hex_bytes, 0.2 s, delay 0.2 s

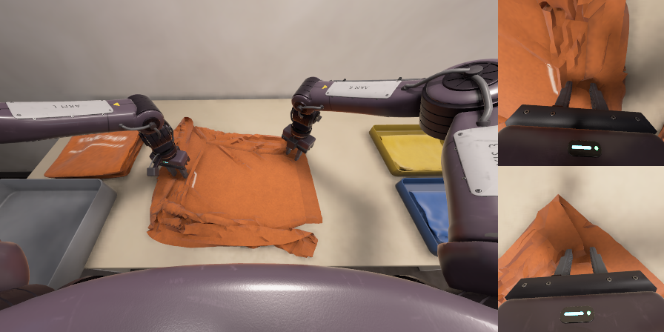R 173 571 451, 0 100 1, 71 1 -70, 33. L -268 567 360, 0 100 0, -98 0 20, 34. Base. Head 0 55. Camera 590, -1 82 57, 100 1 0

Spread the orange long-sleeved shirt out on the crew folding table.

800800800800800800BDB8018008008057F5800BD0800800800800800
